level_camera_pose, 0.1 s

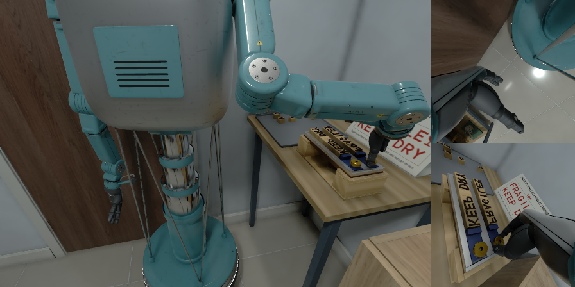R 417 368 499, 0 100 0, 66 0 75, 10, tips 15 29 124, 16 62 126, 7 45 62. L -435 726 611, -4 57 -82, 25 -79 -56, 96, tips 15 12 123, 21 -106 124, 4 -106 125. Base. Camera 1268, -1 52 85, 100 3 0
R604592375500600500566500575010t500500500i500500500m500500500 L391681403496557418525421444096t500500500i500500500m500500500 B500500500

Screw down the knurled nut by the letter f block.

R604592375500600500578500562000t503520493i503480493
